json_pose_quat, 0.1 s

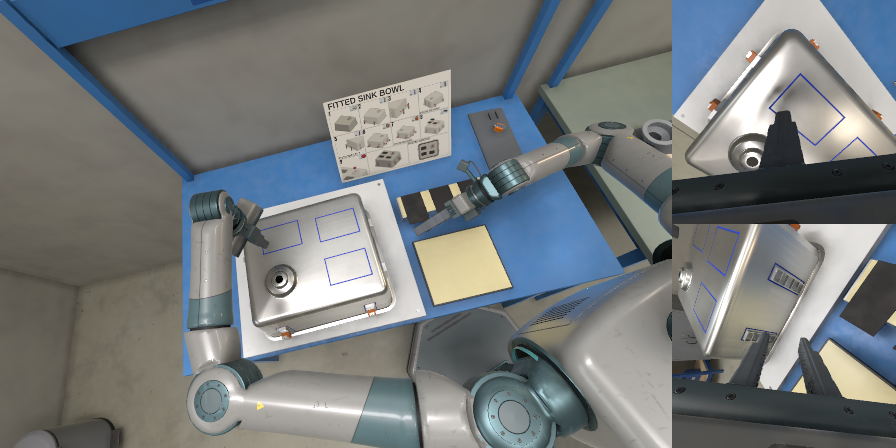R 455 61 144, 17 70 -69, 14 -71 -69, 44. L 630 477 226, 4 -7 -100, 57 -82 8, 0. Base. Camera 221 351 1018, 40 -9 -91, -49 -86 -13
{"right": {"position": [0.455, 0.061, 0.144], "rotation": [0.379, -0.918, -0.030, -0.107], "gripper": 0.044}, "left": {"position": [0.630, 0.477, 0.226], "rotation": [0.040, 0.953, 0.300, 0.006], "gripper": 0.000}, "base": [0.000, 0.000, 0.000]}

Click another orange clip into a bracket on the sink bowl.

{"right": {"position": [0.482, 0.001, 0.134], "rotation": [0.388, -0.910, 0.123, -0.083]}, "left": {"position": [0.587, 0.405, 0.221], "rotation": [0.012, 0.985, 0.173, 0.001]}}
